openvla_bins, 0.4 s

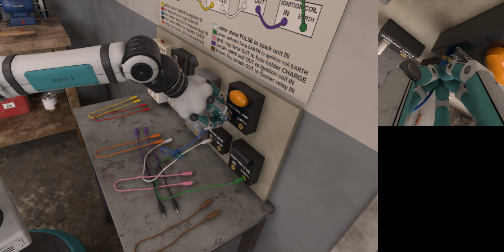R 77 -24 612, 67 41 62, 33 59 -74, 6, tips 0 -11 146, 9 -4 144, 6 8 145, -5 10 145, -10 -4 145. Base. Camera 553, 5 -80 -59

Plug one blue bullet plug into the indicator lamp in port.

130 128 130 128 128 128 0 128 128 128 128 128 128 128 128 128 128 128 128 128 128 128 128 128 128
